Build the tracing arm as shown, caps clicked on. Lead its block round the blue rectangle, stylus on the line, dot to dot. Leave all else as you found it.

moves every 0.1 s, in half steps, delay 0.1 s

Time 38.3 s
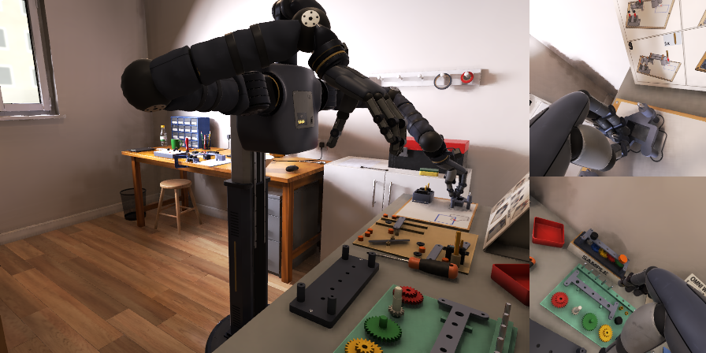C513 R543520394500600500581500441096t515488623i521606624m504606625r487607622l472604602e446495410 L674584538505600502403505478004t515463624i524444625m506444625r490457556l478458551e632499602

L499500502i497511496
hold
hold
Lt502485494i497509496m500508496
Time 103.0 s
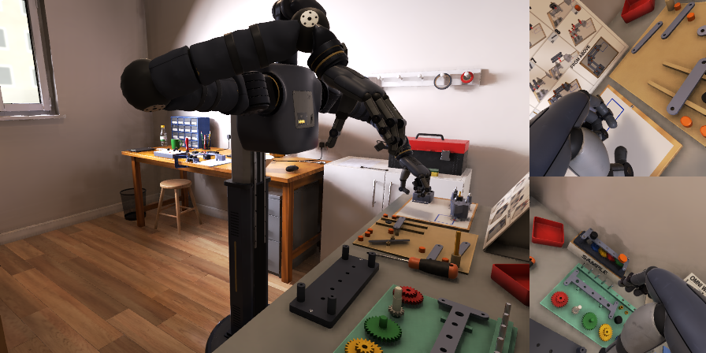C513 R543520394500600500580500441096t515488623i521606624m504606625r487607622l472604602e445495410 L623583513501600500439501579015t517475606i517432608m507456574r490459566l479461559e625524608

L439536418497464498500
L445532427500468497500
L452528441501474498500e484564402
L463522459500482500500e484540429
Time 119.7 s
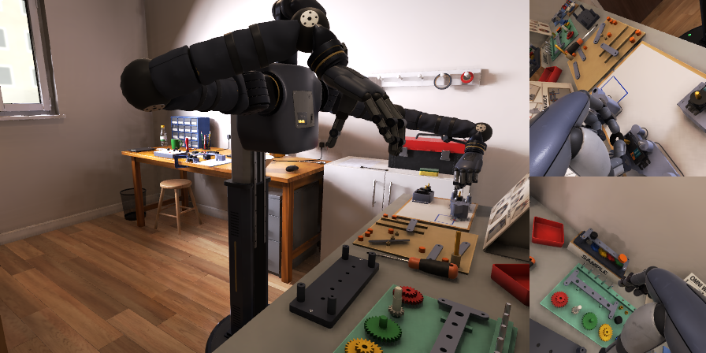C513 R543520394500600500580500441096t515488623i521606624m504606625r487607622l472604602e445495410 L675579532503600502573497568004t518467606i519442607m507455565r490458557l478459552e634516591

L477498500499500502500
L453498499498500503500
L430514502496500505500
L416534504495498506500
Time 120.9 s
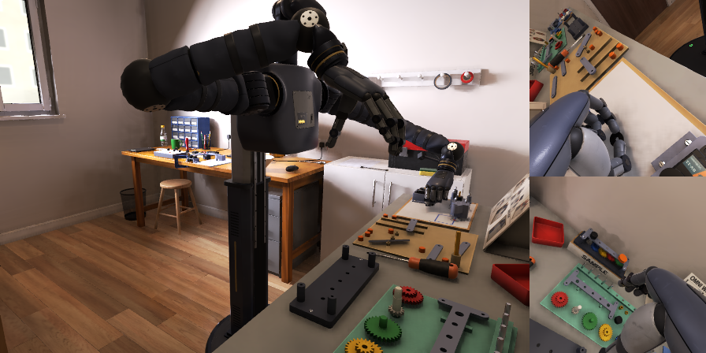C513 R543520394500600500580500441096t515488623i521606624m504606625r487607622l472604602e445495410 L651595532497600498573503569004t518467606i519442607m507455565r490458557l478459552e627522605

hold
L500500500
hold
L500504500
L500508500
hold
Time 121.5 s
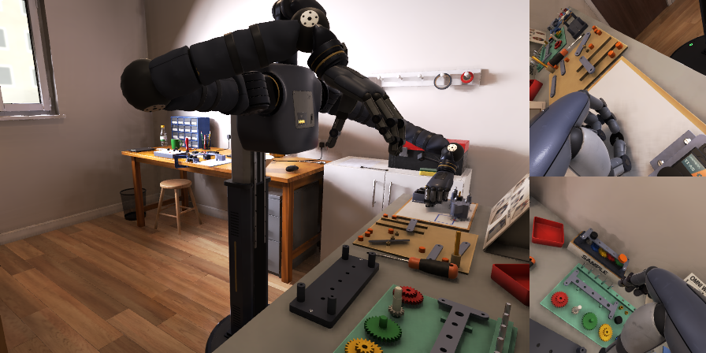C513 R543520394500600500580500441096t515488623i521606624m504606625r487607622l472604602e445495410 L651596532497600498572503569004t518467606i519442607m507455565r490458557l478459552e627522604

L500502500498500499500
hold
hold
Lt500497499
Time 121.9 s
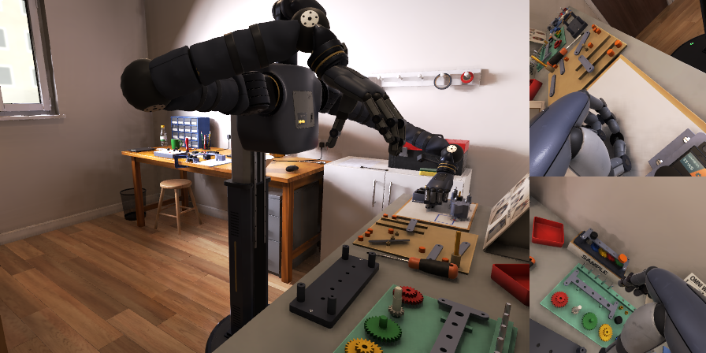C513 R543520394500600500580500441096t515488623i521606624m504606625r487607622l472604602e445495410 L652597532498600497572503569004t518467606i519442607m507455565r490458557l478459552e627522604

Lt500500499i500500499m500501502r500500502l500500502
Lt499504499i499495500m500501506r500501504l501501504
Lt499507501i498491501m500502508r500502508l501502507
Lt499507502i498490501m499501507
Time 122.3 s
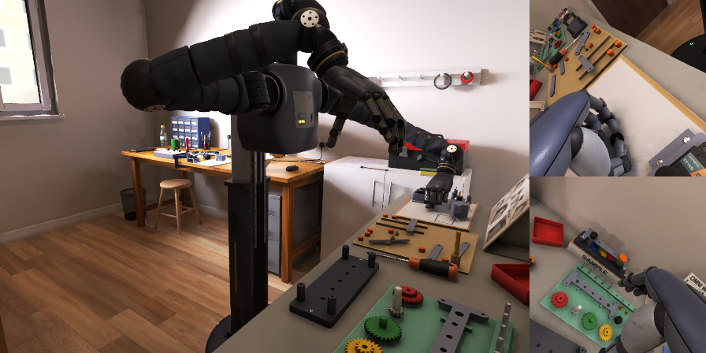C513 R543520394500600500580500441096t515488623i521606624m504606625r487607622l472604602e445495410 L652597532498600497572503569005t518468606i519441607m507456567r490458559l478459554e627522605

Lt499505501i499494501r500501505
Lt500501499i500498500m500499502
Ll500500501
hold
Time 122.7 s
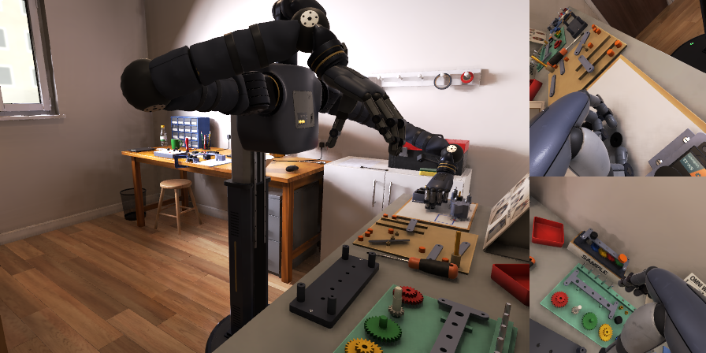C513 R543520394500600500580500441096t515488623i521606624m504606625r487607622l472604602e445495410 L652597532498600497572503569015t517474606i517432608m507456574r490460566l479461560e627522605

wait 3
L502502497500500503500
L506502495
L505502494
hold
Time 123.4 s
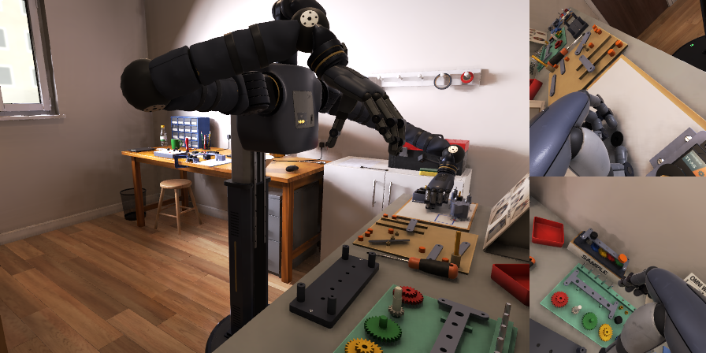C513 R543520394500600500580500441096t515488623i521606624m504606625r487607622l472604602e445495410 L652597531497600497572504569015t517474606i517432608m507456574r490460566l479461560e628523603

L500500500
hold
Lt500496500i500504500
Lt500495500i500505500
Li500505500
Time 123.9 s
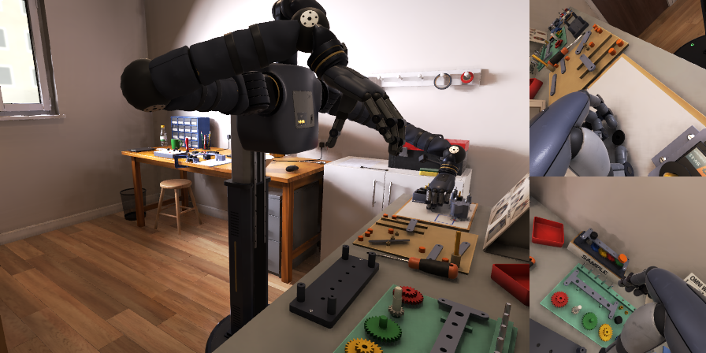C513 R543520394500600500580500441096t515488623i521606624m504606625r487607622l472604602e445495410 L652597531497600497572504569013t517473606i517434608m507456574r490460566l479461560e628523603

Li500505500
Lt500498500i500505500
Li500505500
Lt500501499i500501499
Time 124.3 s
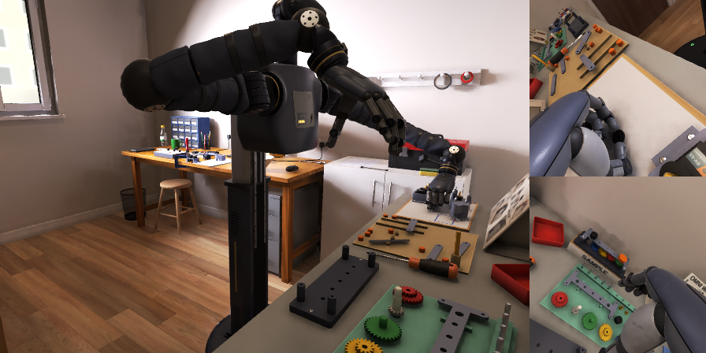C513 R543520394500600500580500441096t515488623i521606624m504606625r487607622l472604602e445495410 L652597531497600497572504569007t517469607i518439608m507456574r490460566l479461560e628523603

L500502500t501499499i501502498m500500498r500500498l500500498
Lt501498498i501503497m500500497r500500497l501500497
L500502500t501496499i501504499m500500497
L499502502t500497499m500500497r500500497l501499497
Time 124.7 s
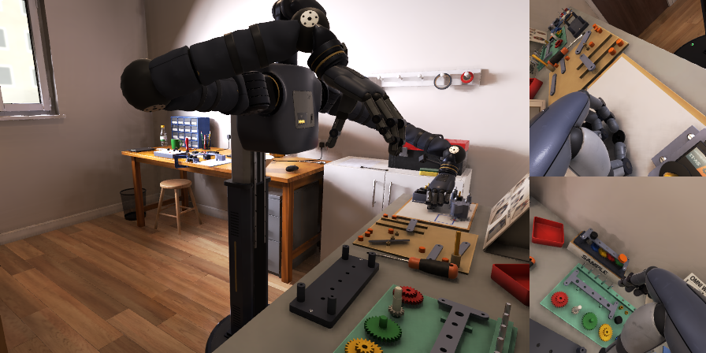C513 R543520394500600500580500441096t515488623i521606624m504606625r487607622l472604602e445495410 L652597531497600497572504569006t518469606i519440607m507456572r490460564l479461558e628523603

Lm500500497r500500497
L500504500m500500497l500500498
L500504500i500504498m500500497r500500497l500500498
hold
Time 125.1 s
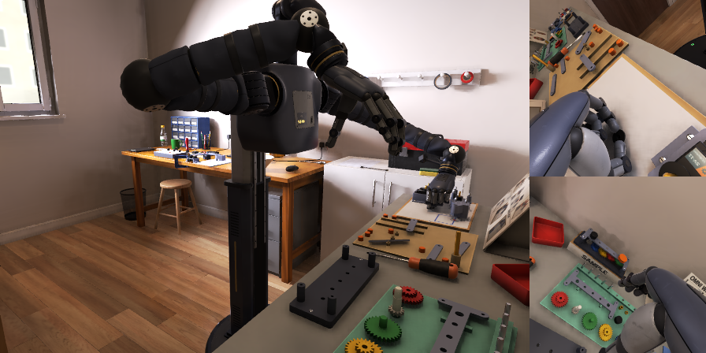C513 R542520394500600500580500441096t515488623i521606624m504606625r487607622l472604602e445495410 L652597531497600497572504569005t518468606i519440608m507456568r490460561l479461555e628523603

Lm500500497r500499498l500499498
hold
hold
L500492500m500499499r500499499l500499499
L502478501
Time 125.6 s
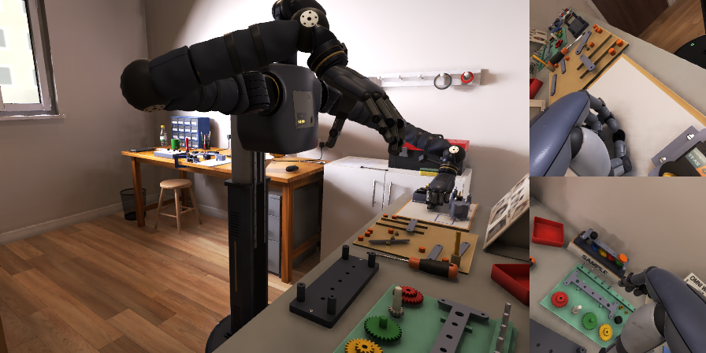C513 R542520394500600500580500441096t515488623i521606624m504606625r487607622l472604602e445495410 L652597531497600497572504569005t518468606i518440608m507456565r490459559l479459553e628523603

L510460497
L521444496r500499499
L542432497
L564430499
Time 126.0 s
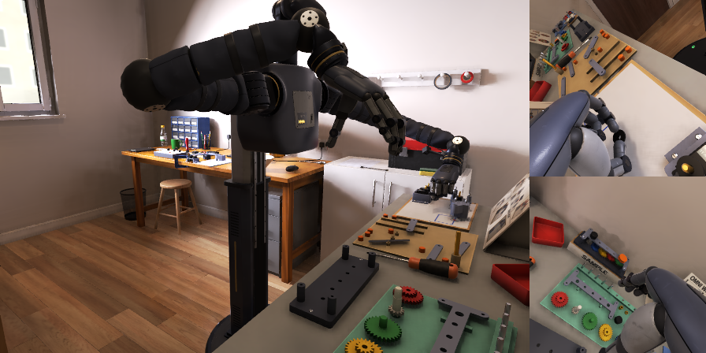C513 R542520394500600500580500441096t515488623i521606624m504606625r487607622l472604602e445495410 L658585531497600497572504569005t518468606i518440608m507455565r490458558l478459552e629519603

L577446499
L578468500
L560490501500502500500e519490446
L539506502e513496457
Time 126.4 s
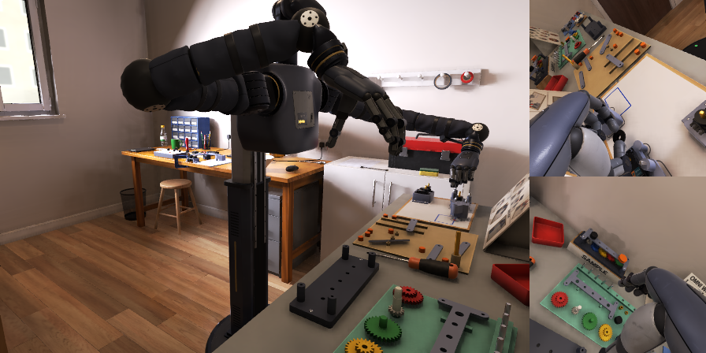C513 R543520394500600500580500441096t515488623i521606624m504606625r487607622l472604602e445495410 L673577531496600497573505568005t518468606i518440608m507455565r490458557l478459552e633517592

L520514503
L504518501
L500512500
hold
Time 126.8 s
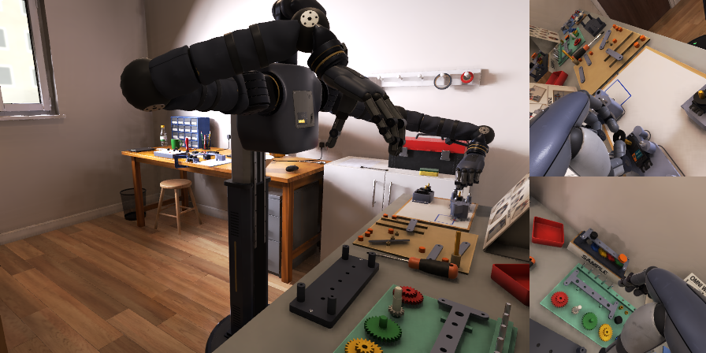C513 R543520394500600500580500441096t515488623i521606624m504606625r487607622l472604602e445495410 L676580531496600497573505568005t518468606i518440608m507455565r490458557l478459552e634518588

hold
hold
L502498501503500492500
L503498502507498488500
L502498501505498491500
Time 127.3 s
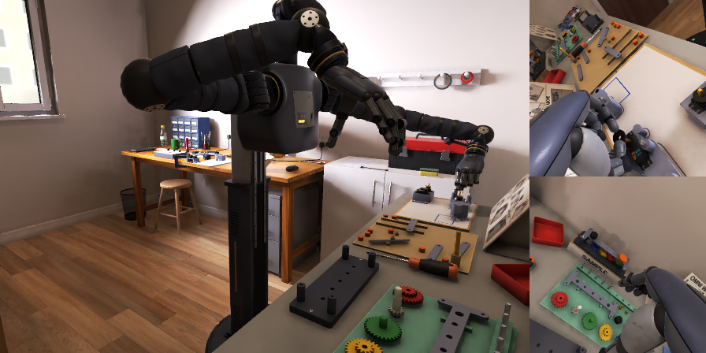C513 R543520394500600500580500441096t515488623i521606624m504606625r487607622l472604602e445495410 L676580531501600500573499569005t518468606i518440608m507455565r490458557l478459552e634517590

hold
hold
hold
L499502502
L499504502500502500500
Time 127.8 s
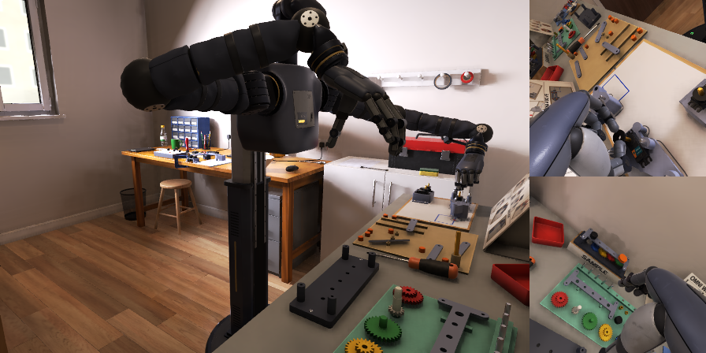C513 R543520394500600500580500441096t515488623i521606624m504606625r487607622l472604602e445495410 L676580531503600500572498569005t518468606i518440608m507455565r490458557l478459552e634517591

L500506500
L500510497
hold
L500502500
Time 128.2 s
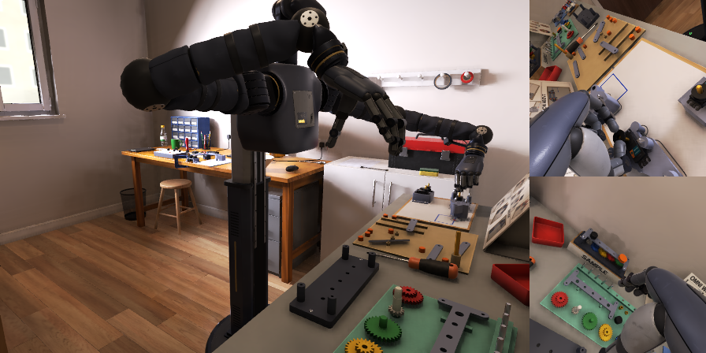C513 R543520394500600500580500441096t515488623i521606624m504606625r487607622l472604602e445495410 L676582531503600500573498568005t518468606i518440608m507455565r490458557l478459552e634518590

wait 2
L500502500
L500508500
L501510498
L500510500
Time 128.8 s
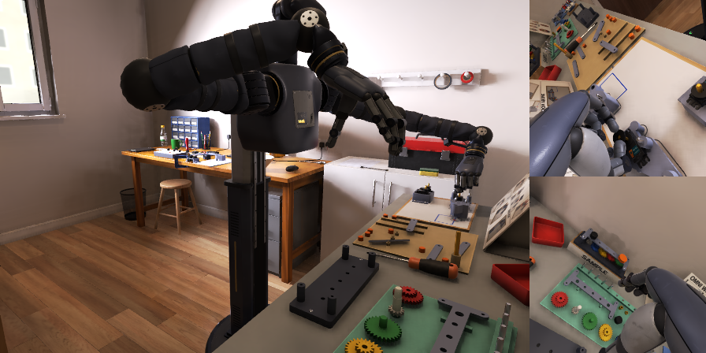C513 R543520394500600500580500441096t515488623i521606624m504606625r487607622l472604602e445495410 L676582531503600500573498568005t518468606i518440608m507455565r490458557l478459552e634518590

L500512500
L499512502
L497510500
L500504500
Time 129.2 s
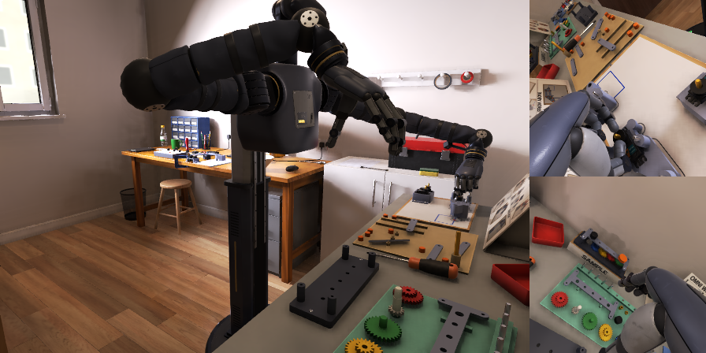C513 R543520394500600500580500441096t515488623i521606624m504606625r487607622l472604602e445495410 L676585531503600500573498568005t518468606i518440608m507455565r490458557l478459552e633519589

hold
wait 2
Lt499499499i500502499
Lt500499500i500501500
Lt500502500i500498500
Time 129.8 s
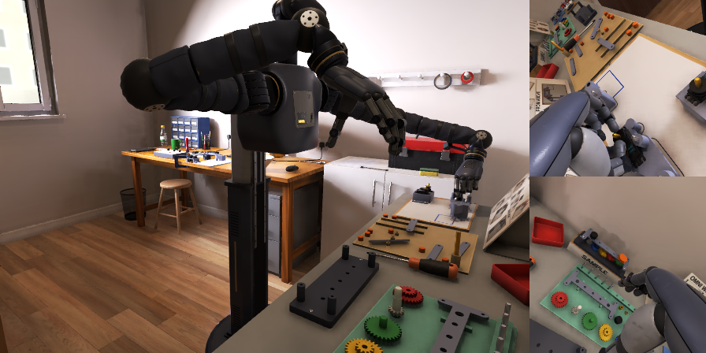C513 R543520394500600500580500441096t515488623i521606624m504606625r487607622l472604602e445495410 L676585531503600500573498568005t518468606i518440608m507455565r490458557l478459552e633520589

Lt500504501i499497500
Lt500505500i499496499
Lt500505501i499494500m500501502r500500502l500500502
Lt499503500m500501505
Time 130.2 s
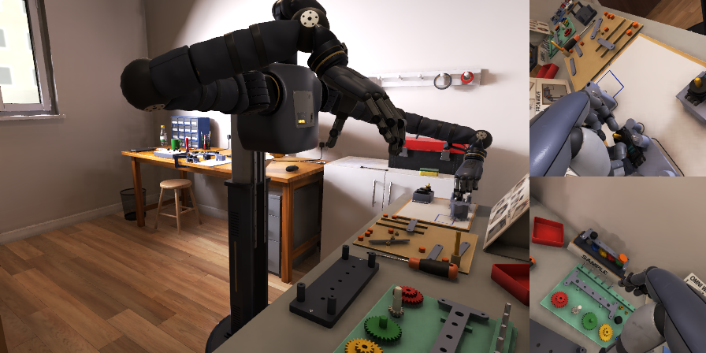C513 R543520394500600500580500441096t515488623i521606624m504606625r487607622l472604602e445495410 L676585531503600500573498568011t518472606i518436607m507455565r490458557l478459552e633520589

Lm500501507r500502506l501503503
Lm500500506r500501505l501502504
Lm500500505r500500504l500501503
L500492500r500500502l500500502
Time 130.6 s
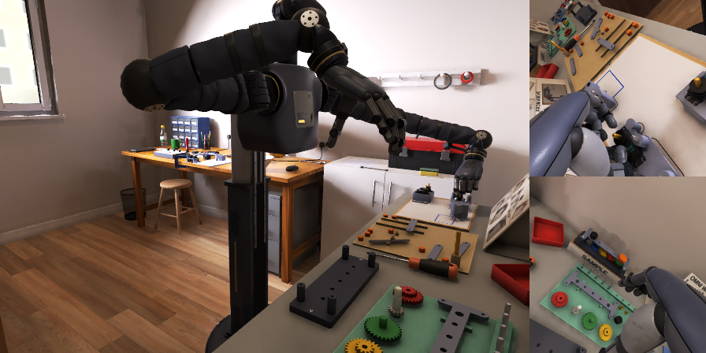C513 R543520394500600500580500441096t515488623i521606624m504606625r487607622l472604602e445495410 L676585531503600500573498568015t517474607i517432608m507456572r490459563l479461556e633520589

L497480500r500500502l500500502
L489472494500492500500
L475470483500478500500l500500502
L454474467500460500500
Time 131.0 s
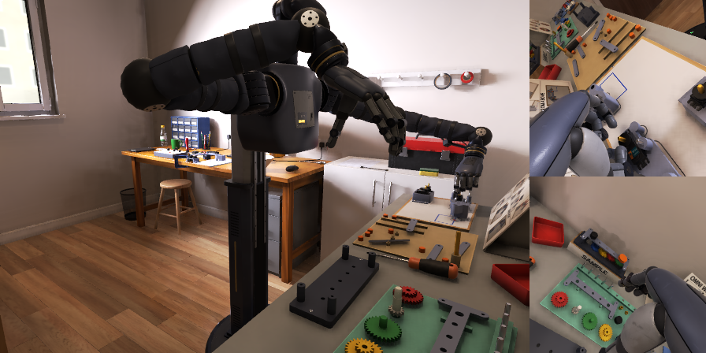C513 R543520394500600500580500441096t515488623i521606624m504606625r487607622l472604602e445495410 L675581530503600500570498572015t517474607i517432608m507456574r490459565l479461558e633518594

L434484452499442502500r500501501e480484568
L423492443497434500500e480484563
L423498443497434500500e482486549
L426504446496438502500e487488533
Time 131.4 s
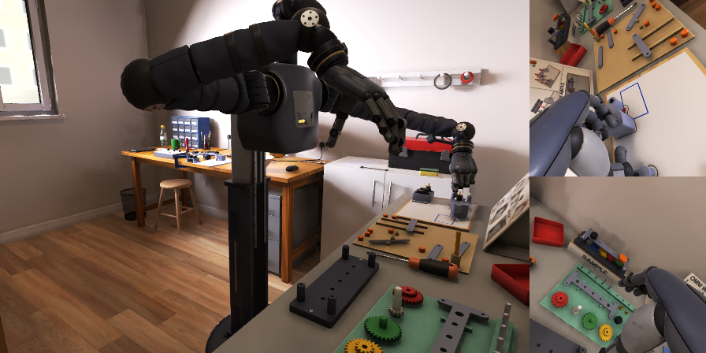C513 R543520394500600500580500441096t515488623i521606624m504606625r487607622l472604602e445494410 L663578521503600502539497592015t517474607i517432608m507456574r490460566l478461559e629515604

L431508449496444502500
L434510454496448502500
L436512456497450500500e495528496
L436516456497448500500e491558485
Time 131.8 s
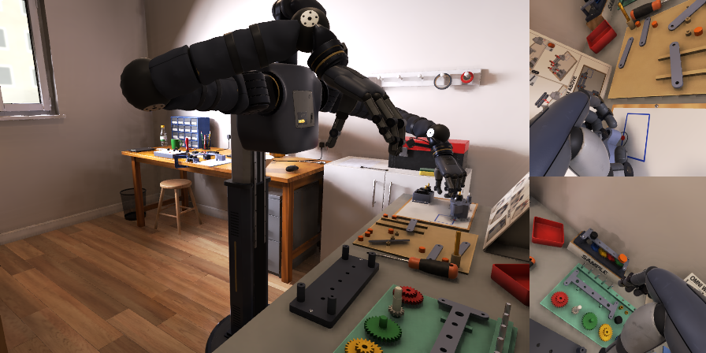C513 R543520394500600500580500441096t515488623i521606624m504606625r487607622l472604602e445494410 L647579510501600501496499600015t517474607i517432608m507456574r490460566l478461559e628514608

L437518454497444500500e488578470
L435520447498440499500e489586449
L426530438498432499500
L423534436497432498500
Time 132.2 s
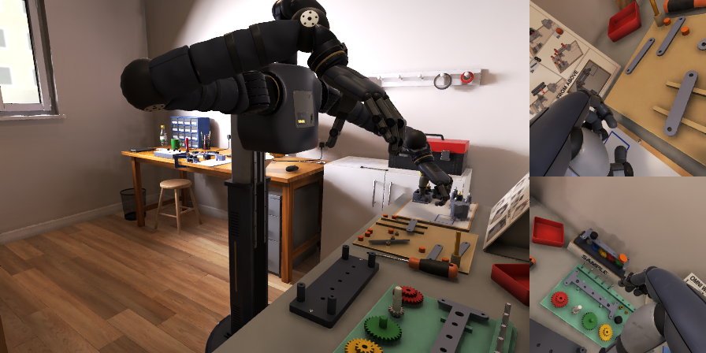C513 R543520394500600500580500441096t515488623i521606624m504606625r487607622l472604602e445495410 L630584497501600500451501587015t517474607i517432608m507456574r490460566l478461559e625535596

L428532442498438496500
L440528456500448497500
L454524472501462498500
L469516484501478498500
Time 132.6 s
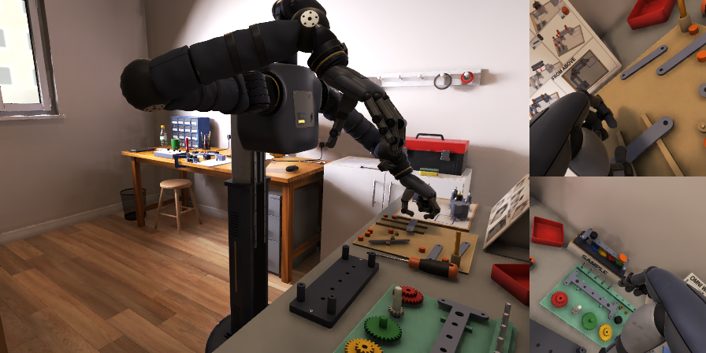C513 R542520394500600500580500441096t515488623i521606624m504606625r487607622l472604602e445495410 L616591486503600498419503558015t517474607i517432608m507456574r490460566l478461559e617552577

hold
L497504500500498500500
hold
L500500500
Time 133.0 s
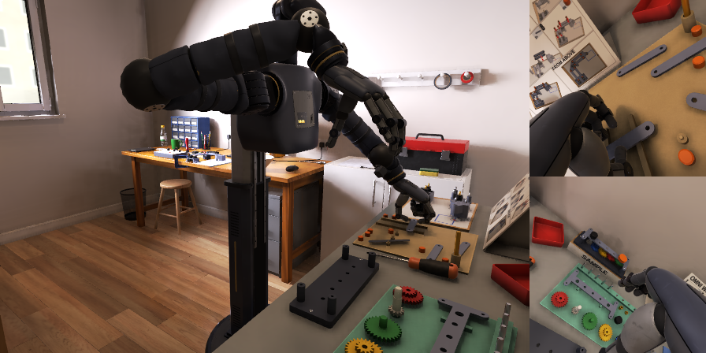C513 R543520394500600500581500441096t515488623i521606624m504606625r487607622l472604602e445495410 L613592484503600498415504552015t517474607i517432608m507456574r490460566l478461559e616553575

L500504500
L499516504500502500500
L498522506
L496518505
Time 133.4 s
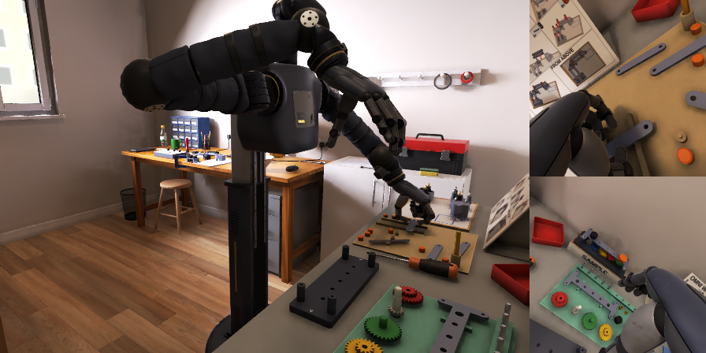C513 R542520394500600500580500441096t515488623i521606624m504606625r487607622l472604602e445495410 L613594485503600498415504553015t517474607i517432608m507456574r490460566l478461559e616554575

L498510503
hold
hold
Lt501496500i501503500
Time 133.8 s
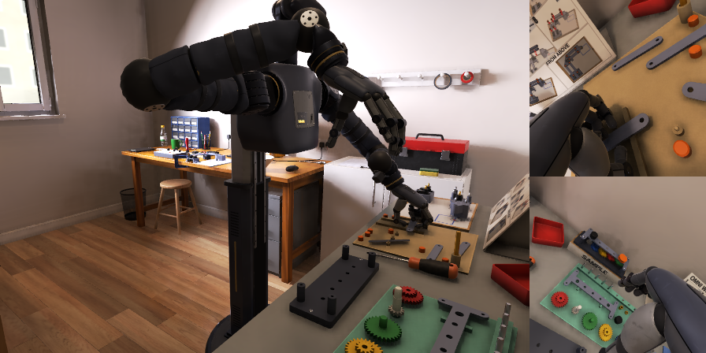C513 R542520394500600500580500441096t515488623i521606624m504606625r487607622l472604602e445495410 L612596485503600498415504553015t517474607i517432608m507456574r490460566l478461559e615554576

Lt501495500i501505500
hold
Li500505500
Li500505500
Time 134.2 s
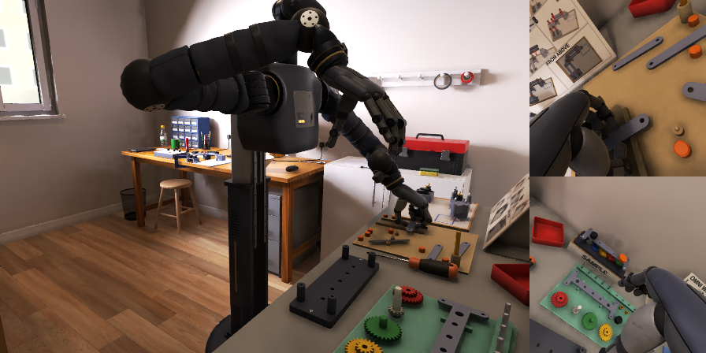C513 R543520394500600500580500441096t515488623i521606624m504606625r487607622l472604602e445495410 L612596485503600498415504553008t518470607i518437608m507456574r490460566l478461559e615554576

Lt500498500i500503500
Lt499501499i500501499r500500499
Lt500498498i501502498m500500498r500500498l501500498
Lt500497498i501503498m500500497r500500497
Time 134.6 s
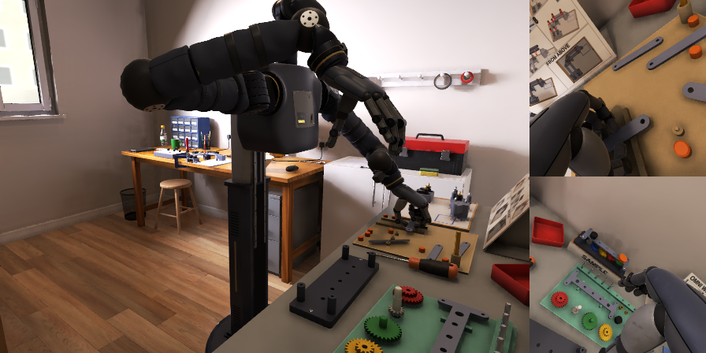C513 R543520394500600500580500441096t515488623i521606624m504606625r487607622l472604602e445495410 L612596485503600498415504553007t517470606i518439608m507456574r490460566l478461559e615554576

Lt501495498i501505498r500500497l501499497
Lm500500497r500500497
L500500500m500500497r500500497l501500497
Lm500500497r500500497l500500498
